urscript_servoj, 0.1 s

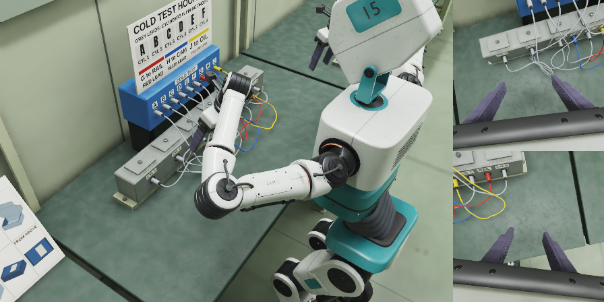R joints 119 74 -90 120 98 -103 59, 401 -348 261, 25 -6 -97, -23 -97 0, 64. L joints 127 69 -96 127 -83 92 -123, 417 275 280, 42 -1 -91, -2 -100 0, 103. Torso joints 307. Base. Camera -230 967 1103, 47 -57 -68, -76 -65 1
servoj([2.0764, 1.2921, -1.5700, 2.0888, 1.7146, -1.7918, 1.0325]) # right
rq_move(127) # right
servoj([2.2193, 1.1968, -1.6669, 2.2185, -1.4429, 1.5971, -2.1423]) # left
rq_move(50) # left
set_torso([0.307])
set_base([0.000, 0.000, 0.0000])

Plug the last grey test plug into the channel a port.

halt
